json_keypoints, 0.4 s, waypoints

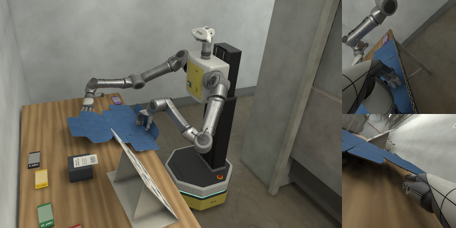R 811 -185 -21, 15 39 -91, 34 84 42, 37, tips 30 105 101, 29 152 109, 4 165 111, -19 156 105. L 516 93 21, 20 3 -98, -19 98 -1, 62, tips 12 -13 134, 25 -88 136, 7 -94 138, -11 -90 132. Base. Camera 1030 1543 1009, -38 -78 -50, -91 41 5
{"right": {"points": [792.4, -232.0, 87.6, 801.0, -208.8, -33.2, 820.7, -160.6, -8.9], "thumb": [30.4, 104.6, 101.2], "index": [28.8, 151.7, 108.8], "middle": [4.5, 164.6, 111.0], "ring": [-19.1, 156.0, 105.4]}, "left": {"points": [492.0, 90.0, 138.8, 508.4, 133.7, 21.0, 523.6, 53.3, 21.7], "thumb": [12.4, -12.9, 133.8], "index": [24.8, -88.1, 135.7], "middle": [7.3, -93.7, 137.8], "ring": [-11.2, -89.6, 131.6]}, "base": [0.0, 0.0, 0.000]}

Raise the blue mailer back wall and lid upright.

{"right": {"points": [792.1, -232.3, 87.8, 800.6, -209.5, -33.3, 820.7, -160.4, -8.5], "thumb": [30.3, 104.5, 101.0], "index": [29.2, 154.8, 104.7], "middle": [4.8, 164.7, 111.6], "ring": [-19.1, 156.1, 105.4]}, "left": {"points": [501.8, 91.6, 148.4, 532.8, 133.7, 33.2, 545.9, 54.7, 35.7], "thumb": [12.2, -12.9, 133.8], "index": [24.8, -89.0, 135.7], "middle": [6.3, -89.1, 135.9], "ring": [-11.2, -89.4, 131.5]}, "base": [0.2, 0.0, 0.000]}
